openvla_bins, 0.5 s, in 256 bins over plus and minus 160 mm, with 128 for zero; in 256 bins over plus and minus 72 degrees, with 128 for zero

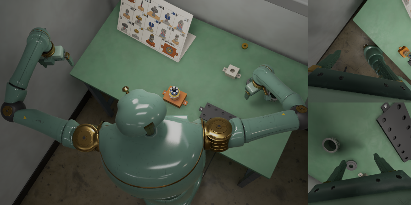R 494 -51 1672, 9 34 94, -84 52 -11, 82. L -419 -169 1484, 9 33 94, 100 -3 -8, 110. Base. Camera 2548, -9 -33 -94

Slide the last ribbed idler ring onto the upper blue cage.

210 128 142 127 124 119 191 128 128 128 128 128 128 255 128 128 128
